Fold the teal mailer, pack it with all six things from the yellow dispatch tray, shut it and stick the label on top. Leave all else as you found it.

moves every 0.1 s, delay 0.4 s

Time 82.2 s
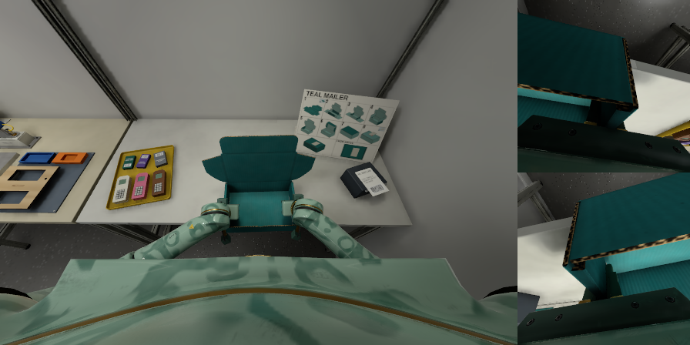C557 R532665325500586551400501498010e579610242 L467667319498588548400497500009e412608249 E500557

hold
hold
hold
R499505502 L494505501501501503500
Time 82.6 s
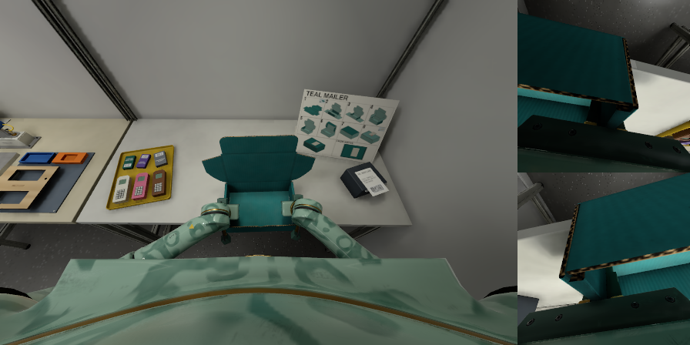C557 R532666325500587550400501498010e579610243 L467667320498588548400497500009e412608250 E500557

R495501504500501500500 L491501503500501502500
R487500509e489502509 L483500509499501502500
R481500513501502499500e483503513 L478500514
R479500514 L476500515500502502500
R479500514 L476500514
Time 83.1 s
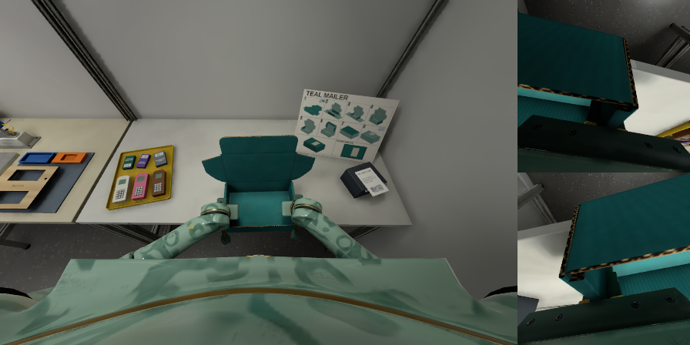C557 R531666325500587549400501498010e577610243 L466667320498588548400498500009e410607249 E500557

R480500513501502499500 L477500514500502502500e485490511
R479500513 L476500515
R479500513501502499500 L476500514500502502500
R481500512 L478500513
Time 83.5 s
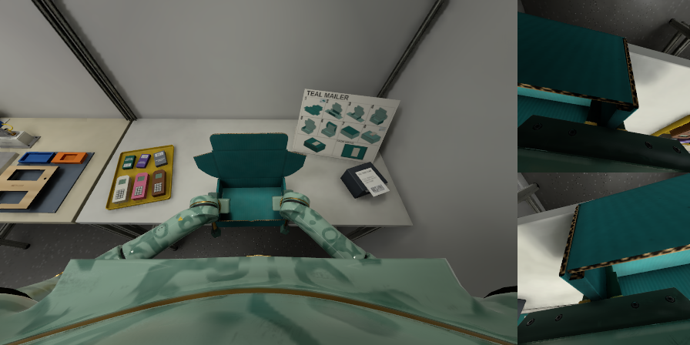C557 R522666330501587549400501500009e569611249 L457666326498588548400498501009e405604252 E500557

R489500508 L486500508
hold
hold
hold
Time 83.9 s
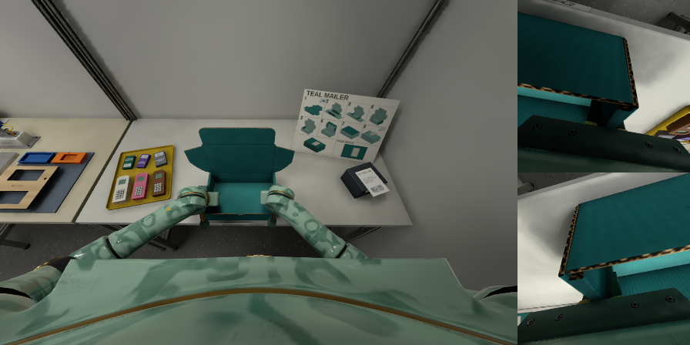C557 R513666335502587549400501502010e560611254 L448667332499588548400498503009e399600256 E500557

R501499500501501499540 L499499499499501502540
R501497499 L499496497499501502540
R501486492 L500483490500501501540
R500473484 L501470483500501501540
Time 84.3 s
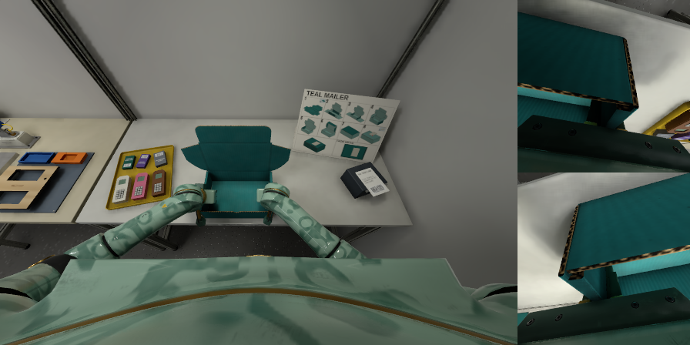C557 R512666336502587549400501502010e558611255 L446666333499588548400497503009e398600256 E500557

R500466480e501503482 L500462480500500501540
R501464479499500500500e498502483 L499460480498500500526
R508468482496500499500 L493462486495500500500
R517475485493500497500 L485465493491499500500
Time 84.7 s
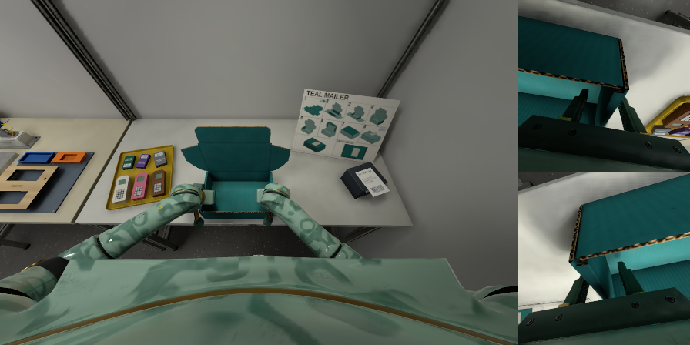C557 R512660332503587550400502502050e558612250 L446659329498588547400496504084e395598253 E500557

R530488488487501495500 L478465501487498500500
R540501490481501493500 L471463507485498500500e484478526
R537514489480501492500 L466456511484499500500
R530521485482501493500 L464449511485499500500
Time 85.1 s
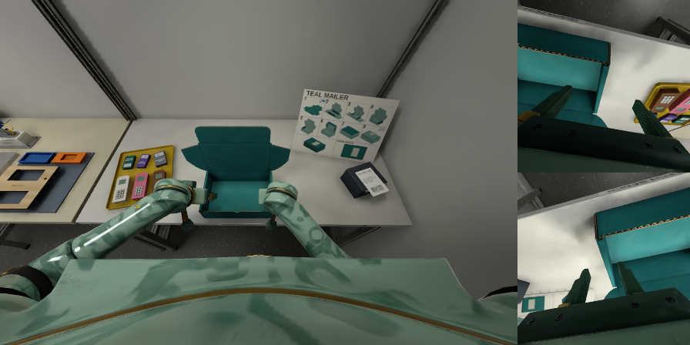C557 R515646324503589545400503502050e557612244 L443642323498591541400497504110e389594253 E500557

R527517474487501495500e501500489 L466448508487498500500
R525509463492501497500e509501474 L469451504488499500500
R526502454495502498500e513499461 L470452500489499500500
R526497449497501500500e516496453 L470451497490499500500
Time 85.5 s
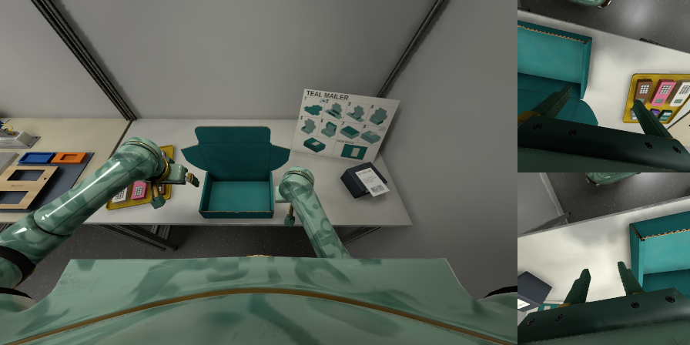C557 R531650319513597519401513501050e552612243 L428623327498598520400497502110e380582264 E500557

R523495450498501501500e519493452 L469451495490499499500
R522495453 L469453493491499499500
R521494455499501500500 L470454493491499500500
R519495458499501501500 L473459493492499500500e491461499
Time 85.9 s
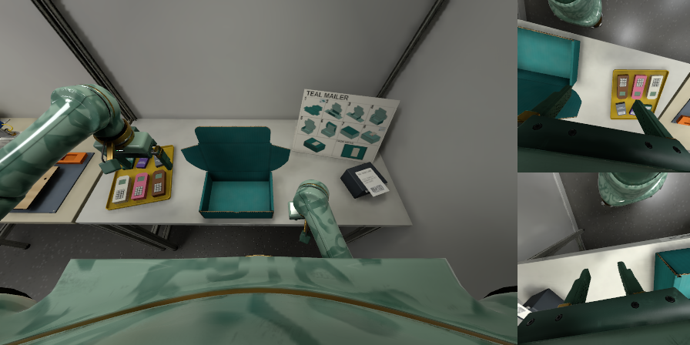C557 R542652300515598511401515501050e558612227 L415602328498600504400497502110e372564270 E500557

R512497474 L483474496495499499500e494475497
R504499492 L494491498e498490499
L499499501
hold
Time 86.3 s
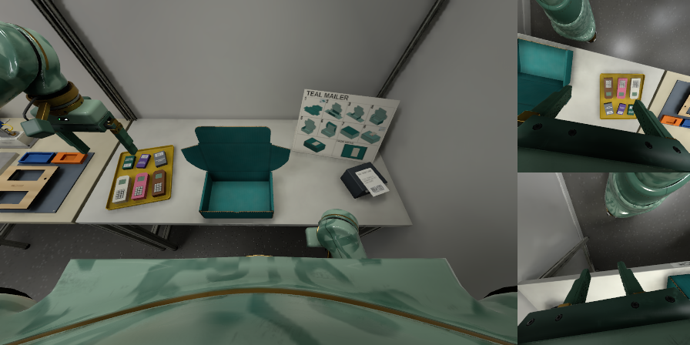C557 R551649280514599509401514502050e568606207 L402582325498600491400498501110e366546270 E500557

B500501500
R501500499 B504508500
B510521499
B516534499
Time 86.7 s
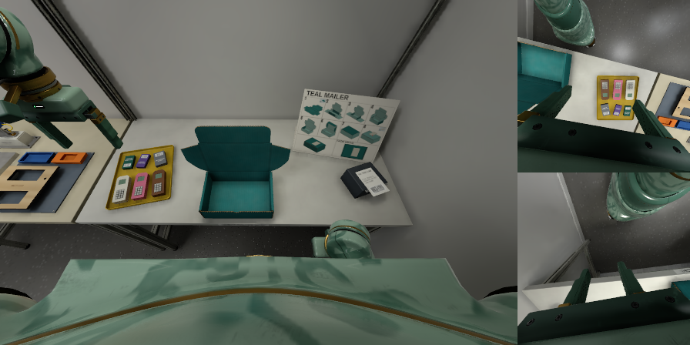C557 R552649278514599509401514502050e569605205 L400580325499599490400499500110e366544269 E500557

B521542499
B522544499
B520541499
R503500498 B516534499
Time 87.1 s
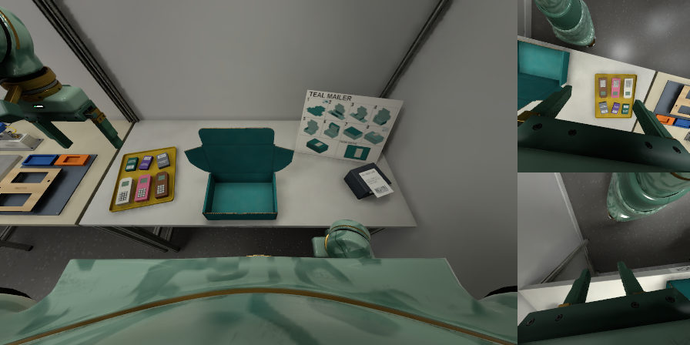C557 R552649278514599509401514502050e568604206 L400579325498599490400498500110e365544270 E500557

B510521499
hold
L504498498
hold
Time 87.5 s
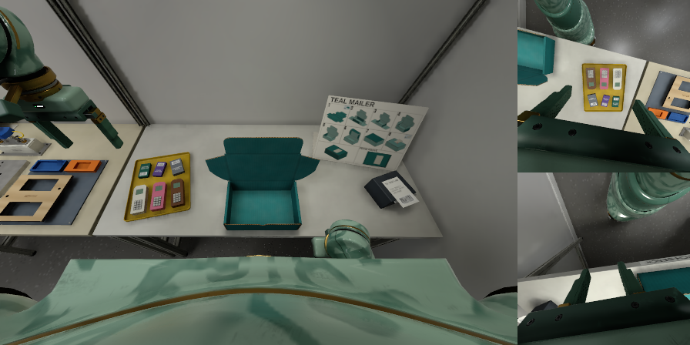C557 R552649278514599509401514502050e570604205 L400580325499599490400499500110e367544269 E500557

hold
hold
hold
hold
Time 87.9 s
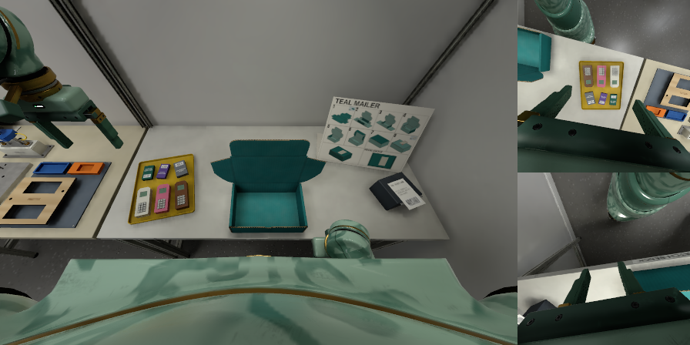C557 R552649278514599509401514502050e568604206 L400580325499599490400499500110e365544270 E500557

hold
hold
hold
R500501500 L500501500
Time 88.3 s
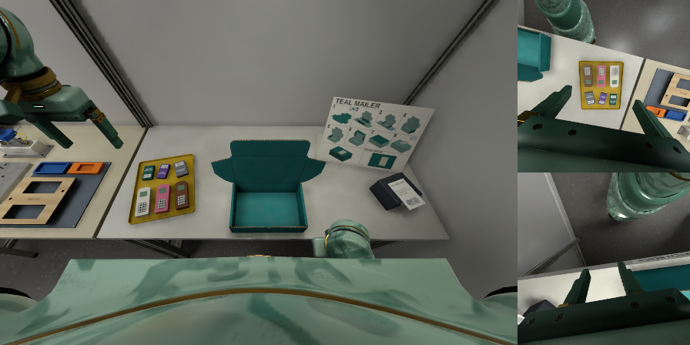C557 R552649278514599509401514502050e569604205 L400580325499599490400499500110e366544269 E500557

R500506500e500506500 L501506500e498498499
R500513500e500514500 L501513500e497501498
R500520500e501519500 L500520500e497509498
R500525500e503519500 L499526500e498514498
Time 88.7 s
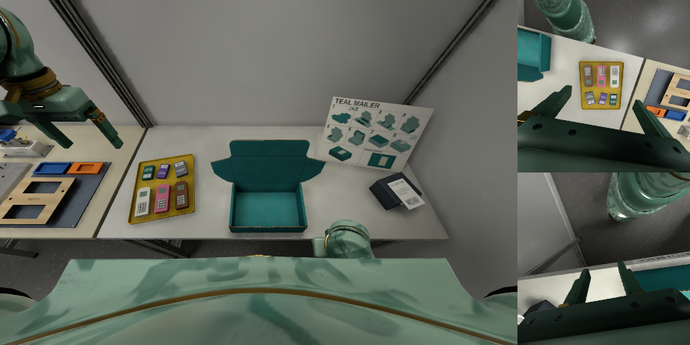C557 R552649278514599509401514502050e570604205 L400580325499599490400499500110e366544269 E500557

R500525499e503519500 L500525500e498516499
R500522499e502519501 L501521500e499517500
R501521500e502519501 L500521499e499517500
R501519500e501519501 L500520499e499517500
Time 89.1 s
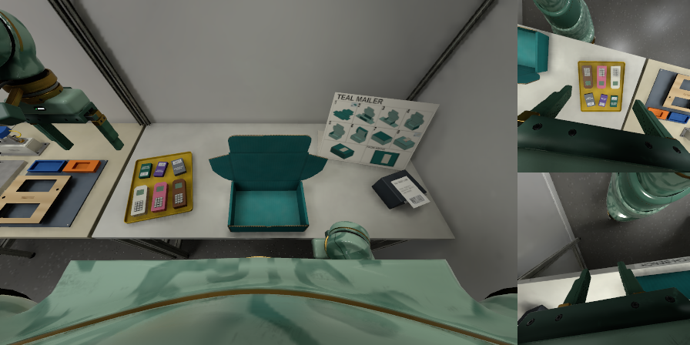C557 R552650277514599509401514502050e570604204 L400581324499599490400499500110e365540267 E500557

R500519500e501519501 L500519500e499518501
R500519500e501519501 L500519500e499518501
R500518500e500519500 L500517500e499517501
R500512500e497518500 L500512499e499515501
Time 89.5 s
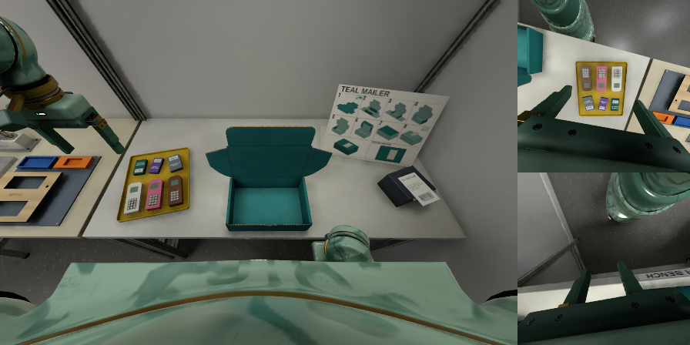C557 R552651275514599509401514502050e571603203 L400582322498599490400499501110e364538266 E500557

L500504499
hold
hold
hold
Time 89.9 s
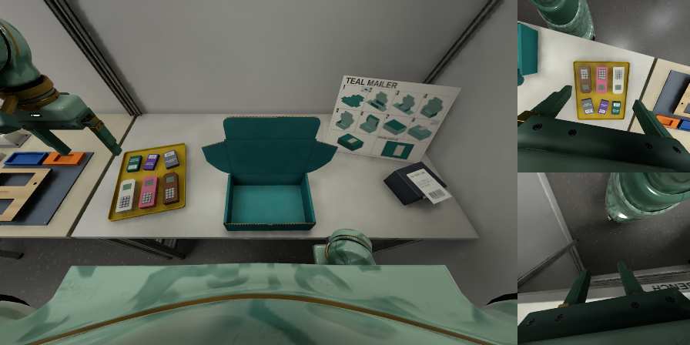C557 R552649273514599509401514502050e571603201 L400580320499599490400499501110e363536264 E500557

hold
E502500
E518498
E546496
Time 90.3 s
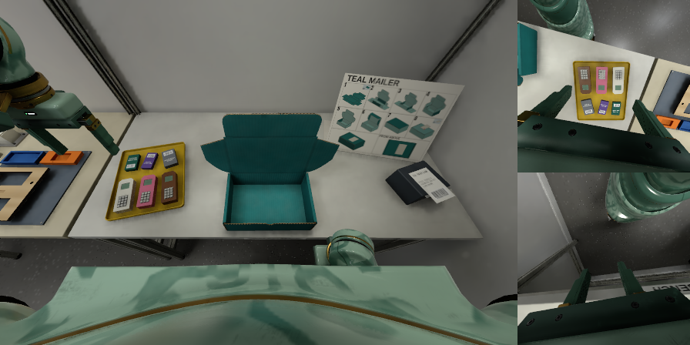C557 R552649273514599509401514502050e571603201 L400580320499599490400499501110e363536264 E500557

E573493
E584492
E573493
E546496
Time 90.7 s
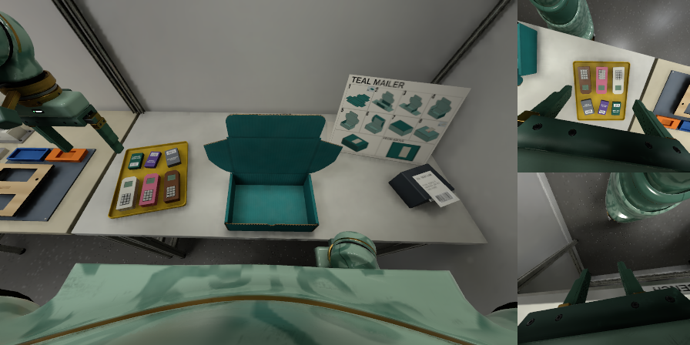C557 R555649269515599508401514509050e568603195 L406580327498599490400499508110e366536273 E504557

hold
hold
hold
hold
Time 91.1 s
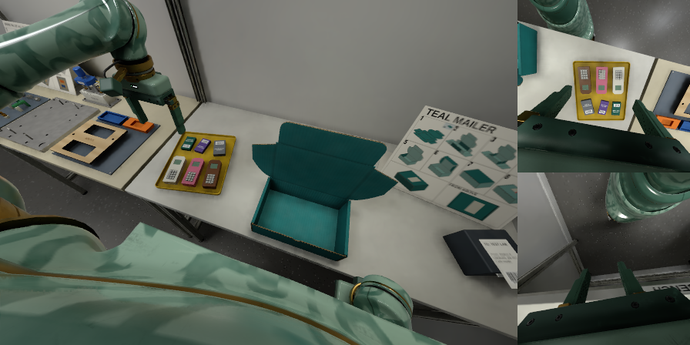C555 R562649249517599503409514540050e552603175 L439580350495599491408499539110e384537312 E522555

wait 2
L512523496503496499480
L523546492506492498500
L526552491508491497500
L526551492508490496500
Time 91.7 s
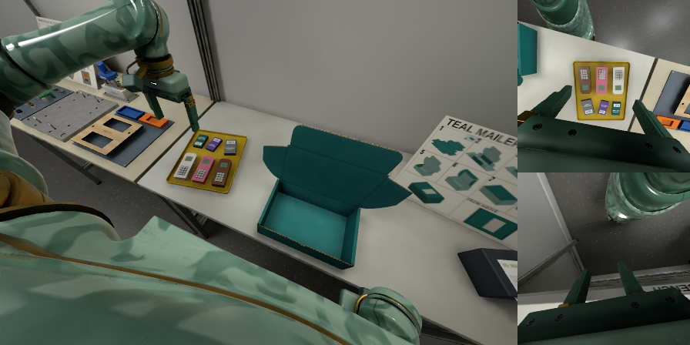C555 R562649247517599502410514542050e550603173 L442580351495599491409499541110e386537315 E524555

L524547492508491497500
L522544492507492497500
L521541493507493497500
L518536494506494497500
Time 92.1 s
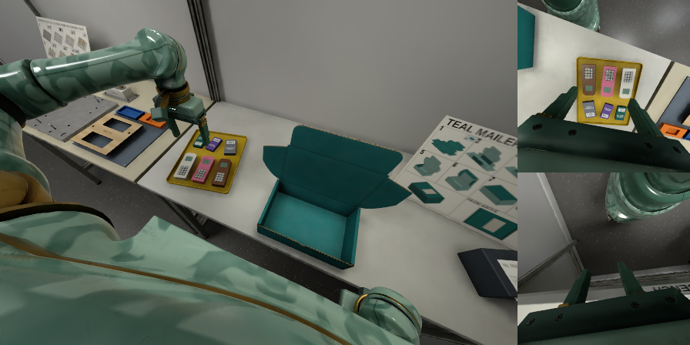C555 R562649247517599502410514542050e550603173 L451599348498600500405498530090e388544316 E524555

L511521496
L503507498501499499500
hold
hold
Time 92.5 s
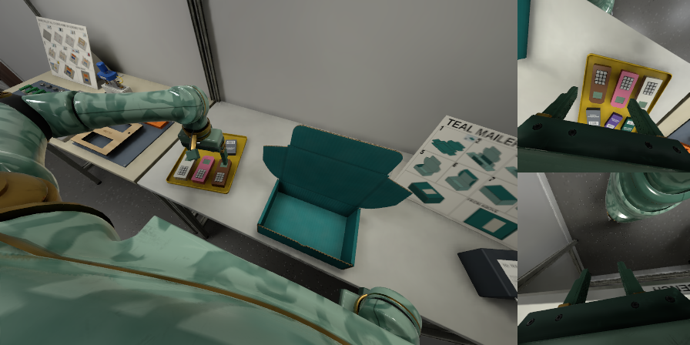C555 R562649247517599502410514542050e550603173 L461618345501600510402499519090e392553318 E524555

hold
hold
hold
L499499499
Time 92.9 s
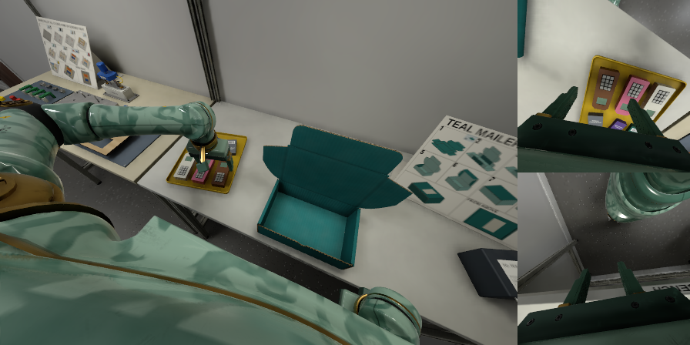C555 R562649247517599502410514542050e550603173 L463622344502599511401500517090e392554318 E524555

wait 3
L500512509500499500471
L500524517
L500528517
L499527515
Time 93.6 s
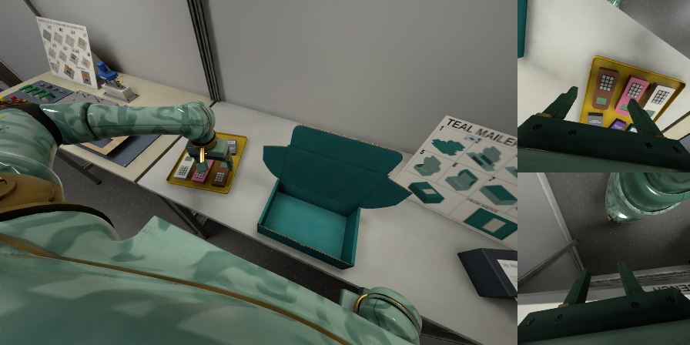C555 R562649247517599502410514542050e550603173 L462621344502599511401500517090e392554318 E524555

L500527509501500500500
L500526503
L500520501
L500513500
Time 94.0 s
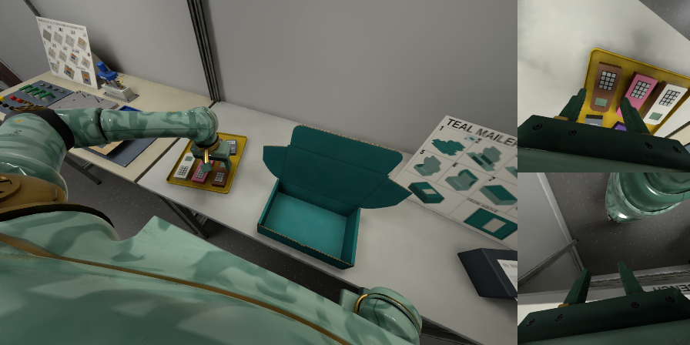C555 R562649247517599502410514542050e550603173 L462632350502599511401500516061e396559319 E524555

L500507499
hold
hold
hold
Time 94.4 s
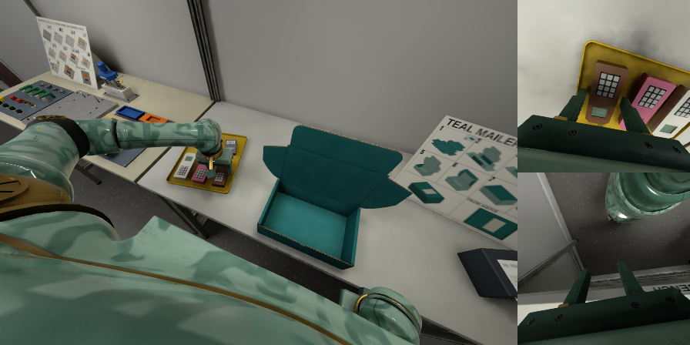C555 R562649247517599502410514542050e550603173 L462642352502599511401500516061e398563319 E524555

L500499502500499500460
L500498503500499500460
L500498502500500500460
L500499500500500500490
L500499500501500500490
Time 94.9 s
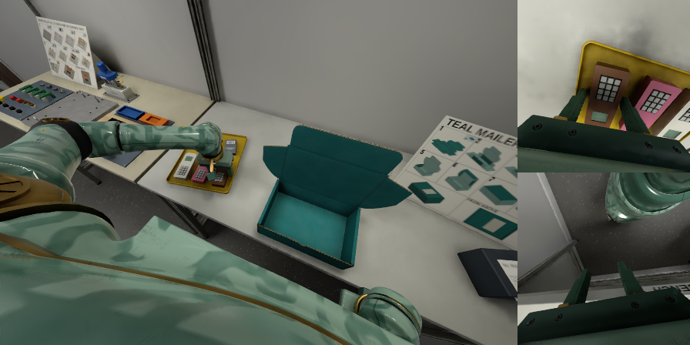C555 R562649247517599502410514542050e550603173 L462643352502599512401500516061e398563319 E524555

L500500500501500500490
L500500499500500500500
hold
L500499500
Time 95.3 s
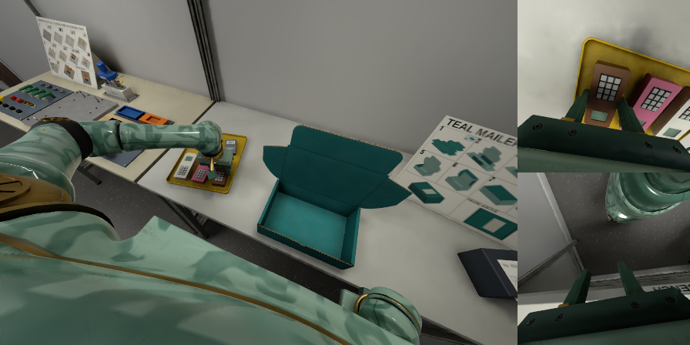C555 R562649247517599502410514542050e550603173 L462643353502599512401500515049e398563319 E524555

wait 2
L500480500
L501462498
L505459492498501501500
L511464485497503502500
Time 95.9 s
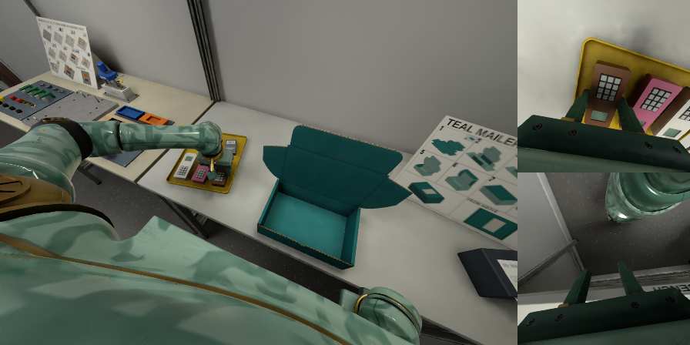C555 R562649247517599502410514542050e550603173 L462643353502599512401500515049e398563319 E524555

L521473474495504502500
L530481463493506503500
L537485457493507504500
L542486457493506503500
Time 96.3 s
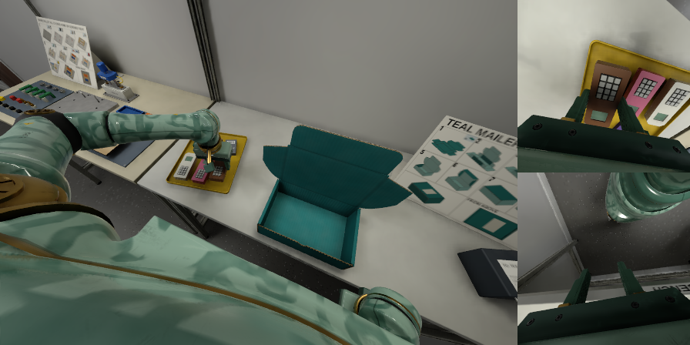C555 R562649247517599502410514542050e550603174 L464628351502599511401500516049e397557320 E524555

L547485459495506502500
L551484461497505501500
L553484464498504500500
L553484466499504499500
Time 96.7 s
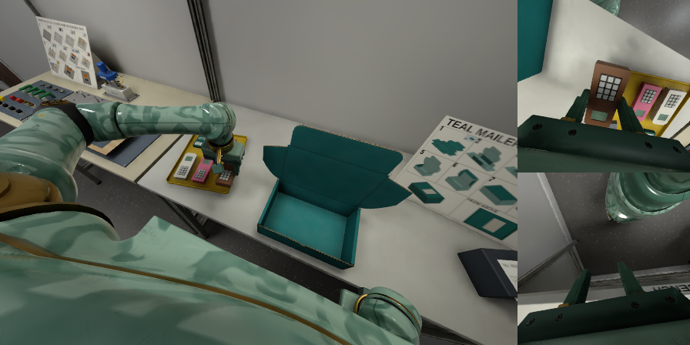C555 R562649247517599502410514542050e550603173 L478620335498600502403497525049e409558328 E524555

L552486469500504498500
L551489471501503498500
L551493475502503498500
L552497478502503497500e554502491
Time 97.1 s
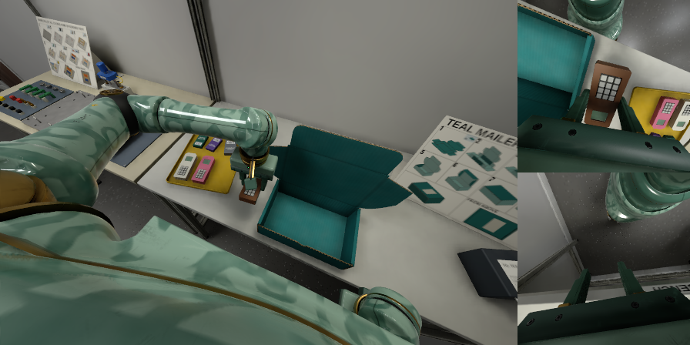C555 R562649247517599502410514542050e550603173 L500613318496600499405497532049e434557336 E524555

L552501481504502496500e551507486
L552505483505502496500e549507482
L550509485505502496500e544509479
L544513488505502496500e537513477
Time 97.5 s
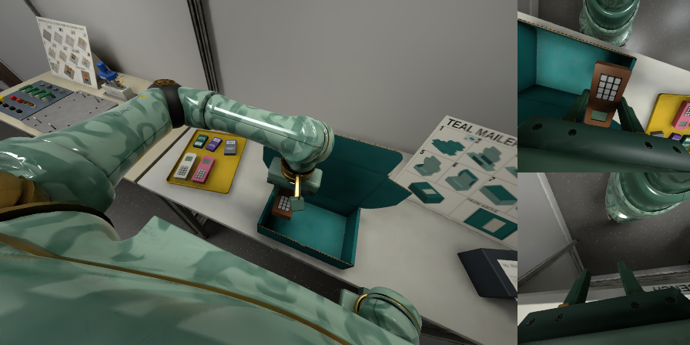C555 R562649247517599502410514542050e550603174 L523609306498600501407498536049e460555335 E524555

L530523492504501497500
L515533497
L505539499
L501542501
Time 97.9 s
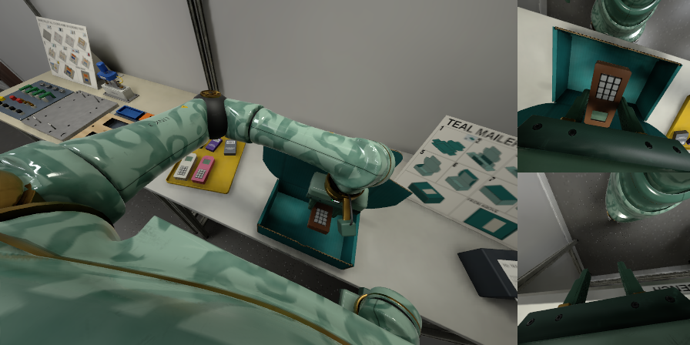C555 R562649247517599502410514542050e550603174 L545612299503600508408499539049e480558326 E524555

L500542501
L499538500
L498527500
L498518501
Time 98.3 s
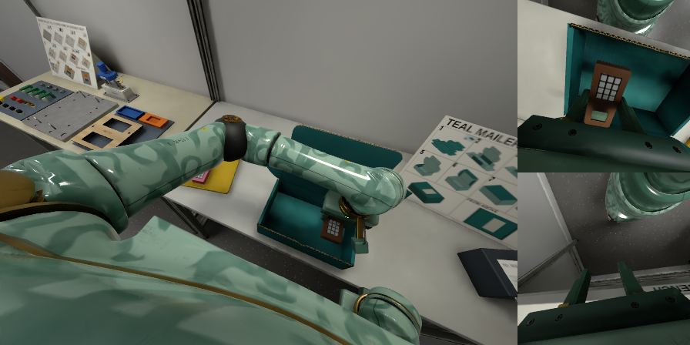C555 R562649247517599502410514542050e550603173 L552627297504599511408500539049e482569319 E524555

L499509501
hold
hold
L499496499500501500516
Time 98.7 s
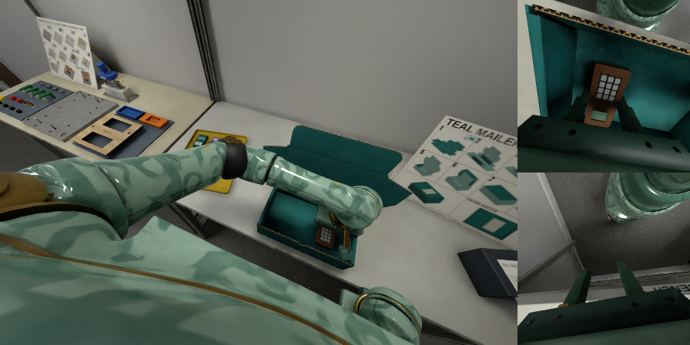C555 R562649247517599502410514542050e550603173 L551641297505599511408500540049e481576316 E524555

L498489499
L499476499
L500464499
L499459500
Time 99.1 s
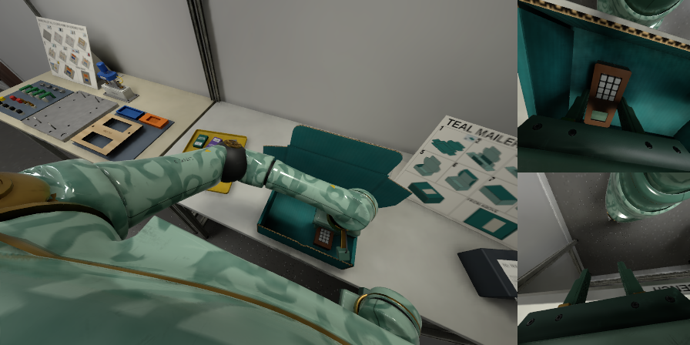C555 R562649247517599502410514542050e550603173 L551642297505599511408500540049e481576316 E524555

L495460502
L484469507
L471480513499499501500e475490519
L458490519498498501500e459497521
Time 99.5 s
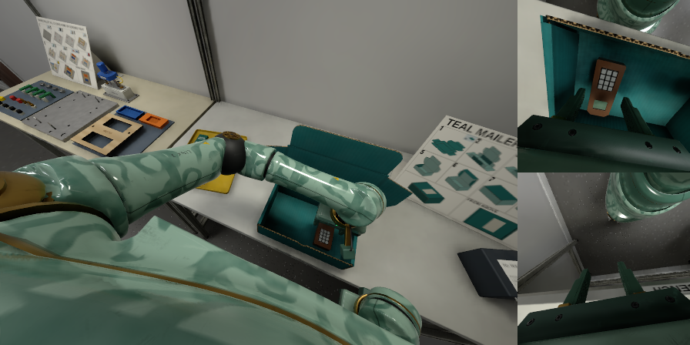C555 R562649247517599502410514542050e550603173 L551630297506599511409501540065e481568320 E524555

L449497524497498501500e447499521
L444500526497498501500e440499518
L443501526497497501500e438499512
L444500526497497501500e438497506
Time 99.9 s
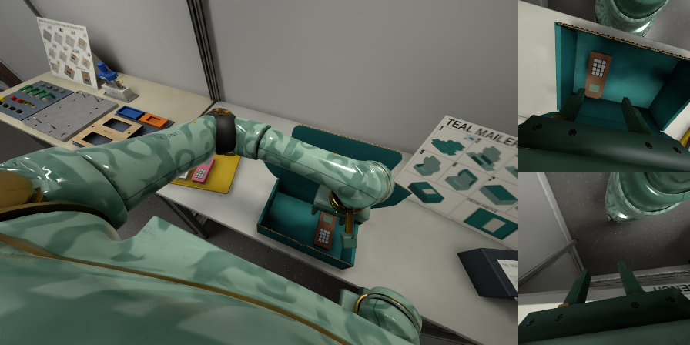C555 R562649247516599502410514542050e550603174 L542618301505599510408501540065e470563329 E524555

L444501527497498501500e437496501
L444501528497498501500e438495495
L444501529497497501500
L446501529498497501500
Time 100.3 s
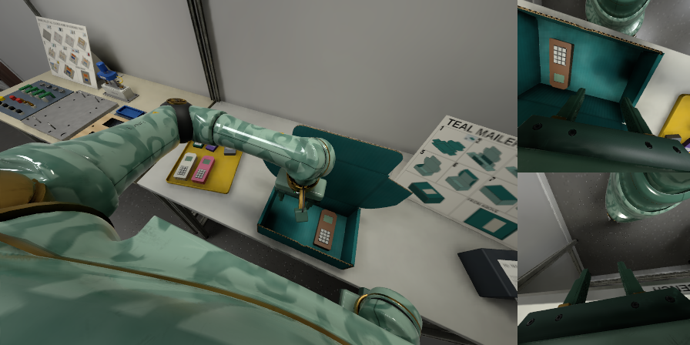C555 R562649247516599502410514542050e550603173 L518618312505600506407502536065e443562334 E524555

L446502529498498502500
L448501528498498502500
L450501527499497501500
L453502525500497501500
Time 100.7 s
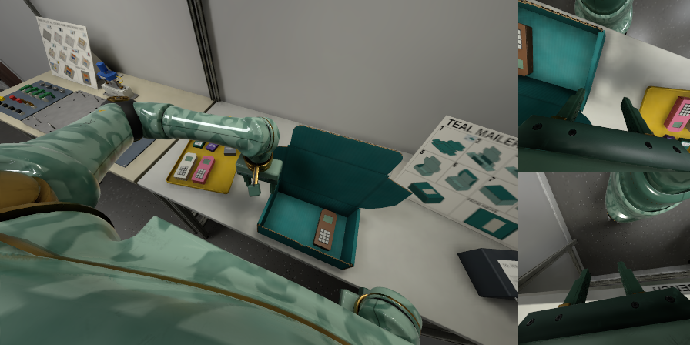C555 R562649247516599502410514542050e550603173 L494618325504600502405504532065e416559330 E524555

L456503524500497501500
L459503523500497501500
L461503521500498502500
L462504520501498502500
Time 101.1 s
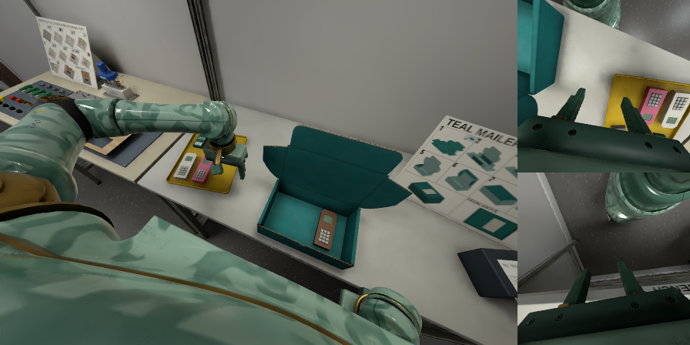C555 R562649247517599502410514542050e550603173 L471619338503600499404503529065e397554322 E524555

L466503518501497502500
L479502510
L493501503
hold
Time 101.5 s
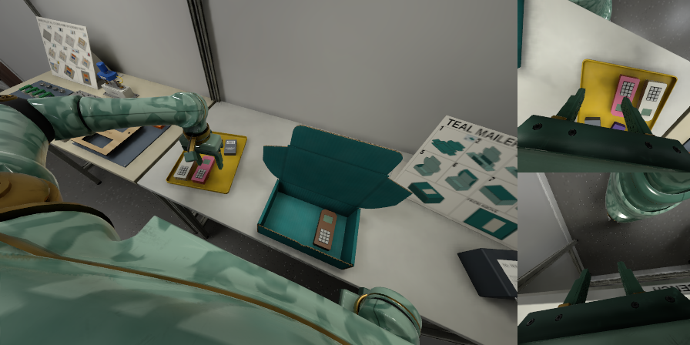C555 R562649247517599502410514542050e550603173 L453621348501600499403501525065e388549315 E524555

hold
L500512506501500500503
L499525512
L499529512
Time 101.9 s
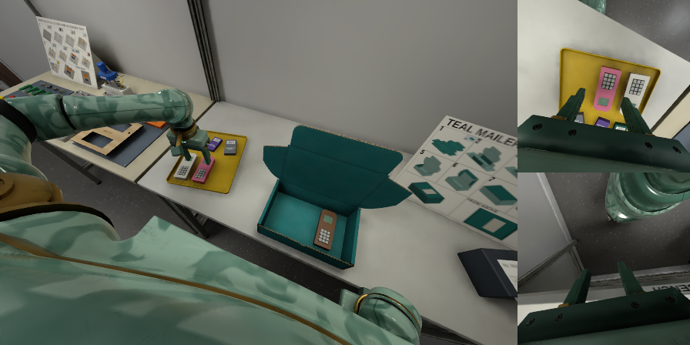C555 R562649247517599502410514542050e550603173 L445622351500600500403500523065e386548313 E524555

L499528509
L499526505
L500524502
L501519500
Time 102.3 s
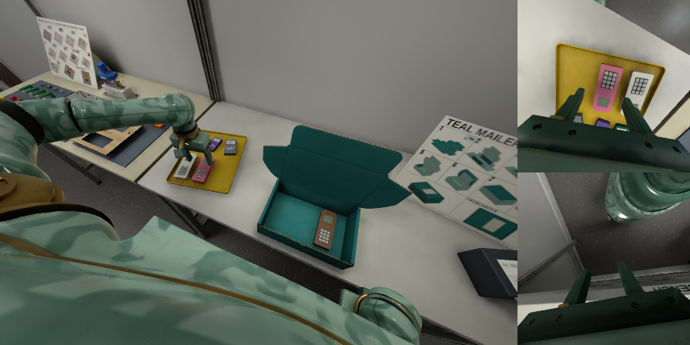C555 R562649247517599502410514542050e550603173 L445629355500600500403500523068e389552315 E524555

L500513500
L500506500
hold
L500500500
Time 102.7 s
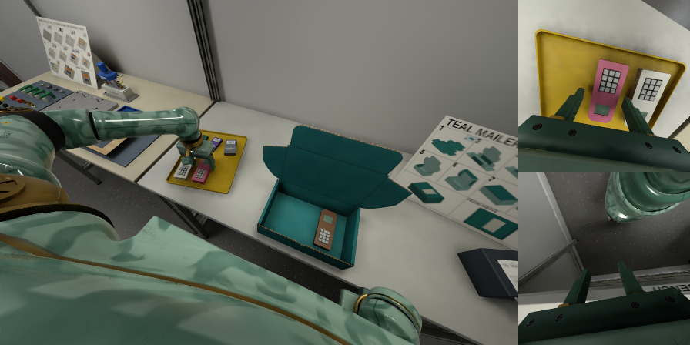C555 R562649247517599502410514542050e550603173 L445640357500600500403500524068e392557316 E524555

hold
L500500500500500499460
L500499500500500499460
L500499499500500500460
L500499499500500500490
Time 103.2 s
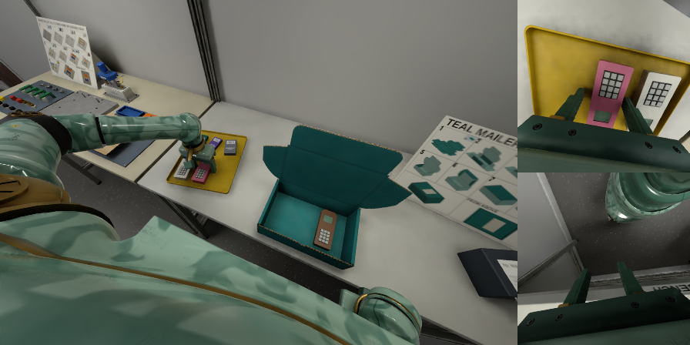C555 R562649247517599502410514542050e550603173 L445643357500600501403500524068e392558316 E524555

L500499500500500500490
L500500500500500500490
hold
hold
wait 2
